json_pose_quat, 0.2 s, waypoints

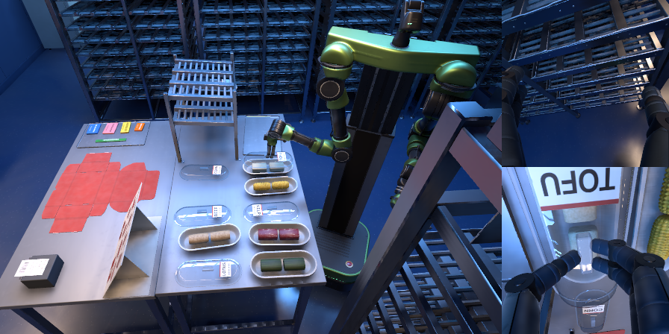R 69 -485 125, 11 -9 -99, 90 43 6, 9, tips 0 -13 143, 12 13 145, -12 13 145. L 379 249 204, 73 46 -51, 32 -88 -34, 126, tips 0 75 145, 12 -74 147, -12 -74 147. Base. Camera 1326 -91 1289, -67 -27 -69, -37 93 0
{"right": {"position": [0.069, -0.485, 0.125], "rotation": [0.072, 0.534, 0.843, -0.007], "gripper": 0.009, "thumb": [0.000, -0.013, 0.143], "index": [0.012, 0.013, 0.145], "middle": [-0.012, 0.013, 0.145]}, "left": {"position": [0.379, 0.249, 0.204], "rotation": [0.233, -0.865, -0.066, -0.439], "gripper": 0.126, "thumb": [0.000, 0.075, 0.145], "index": [0.012, -0.074, 0.147], "middle": [-0.012, -0.074, 0.147]}, "base": [0.000, 0.000, 0.000]}

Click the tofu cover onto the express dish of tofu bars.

{"right": {"position": [0.069, -0.486, 0.101], "rotation": [0.078, 0.531, 0.844, 0.010], "gripper": 0.000, "thumb": [0.000, 0.011, 0.130], "index": [0.012, -0.009, 0.133], "middle": [-0.012, -0.009, 0.134]}}
